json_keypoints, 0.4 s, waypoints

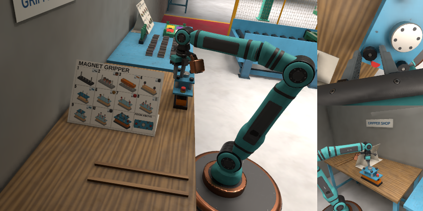R 404 -208 167, 0 0 -100, -86 -52 0, 36. Base. Camera 623 1075 745, -9 -85 -52, -99 4 11
{"arm": {"points": [403.3, -207.8, 286.6, 427.6, -193.2, 166.6, 379.5, -222.3, 166.5]}, "base": [0.0, 0.0, 0.000]}

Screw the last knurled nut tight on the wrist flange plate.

{"arm": {"points": [403.5, -207.4, 286.6, 414.6, -205.5, 166.6, 392.6, -209.2, 166.6]}, "base": [0.0, 0.2, 0.000]}
